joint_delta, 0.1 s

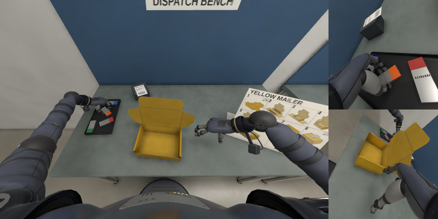R joints -4 62 -7 132 83 -65 -33, 353 -217 142, 3 7 -100, 35 94 7, 96, tips 16 -12 123, 24 102 125, 6 106 125, -10 40 66, -21 39 60. L joints 42 42 -30 48 83 -63 -63, 616 422 19, 0 0 -100, -73 69 0, 33, tips 15 -20 125, 24 -68 126, 6 -68 125, -10 -40 66, -21 -39 60. Torso joints 790. Base. Head 0 52. Camera 125 -1 646, 62 0 -78, 0 -100 0

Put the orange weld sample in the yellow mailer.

R501500499500500499501500t500501500i500503499m501500500r500500500l501499501 L498507500517498494513482t503466489i498515495m500515494r500500497l501500497 B500500500
